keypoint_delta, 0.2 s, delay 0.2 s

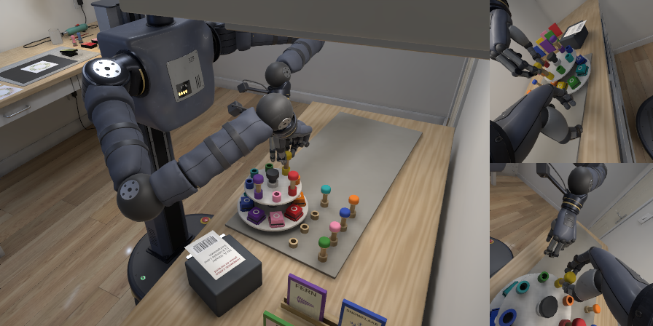R 84 526 774, 3 100 9, 45 -9 89, 17, tips 16 31 124, 24 62 126, 7 63 125, -10 43 56, -22 42 51. L 64 604 908, 0 100 0, -1 0 100, 41, tips 16 -19 124, 23 -74 125, 6 -75 125, -10 -41 66, -22 -38 59. Base. Camera 1479, -2 58 82, 100 4 0

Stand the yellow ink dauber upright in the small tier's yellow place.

R500500500498500496502500504t500498500i500502500m500502500r500500500l500500500 L500500500500500496500500505t500500500i500500500r500500500l500500500 B500500500
